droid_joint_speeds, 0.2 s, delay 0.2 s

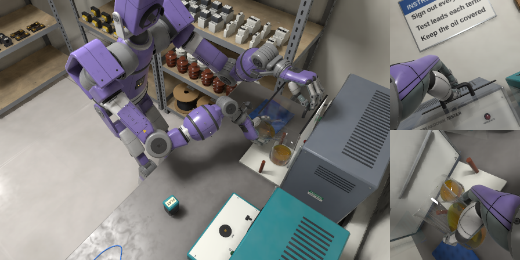R joints 75 2 -64 88 16 -70 157, 574 183 926, 41 84 -36, 52 -54 -67, 70, tips 15 6 124, 21 90 125, 4 91 125, -12 93 122. L joints 78 17 -17 101 16 -62 24, 696 127 1193, 71 -23 -67, -69 0 -73, 0, tips 15 -40 124, 20 -52 123, 5 -47 122, -12 -50 120. Torso joints 429. Camera 781 -561 1845, -38 48 -79, 79 62 0

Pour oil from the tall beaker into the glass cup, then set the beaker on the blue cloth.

[-0.12, 0.06, -0.16, 0.17, -0.50, 0.06, 0.11, 0.43, 0.000, 0.000, 0.000, 0.000, 0.000, 0.000, 0.000, 0.000, 0.000, 0.000, 0.000, 0.000, 0.00, 0.00, 0.00, 0.00, 0.00, 0.00, 0.00, 1.00, -0.010, -0.003, -0.003, -0.002, -0.005, 0.002, -0.005, -0.015, 0.011, 0.000, 0.000, 0.000, 0.000]
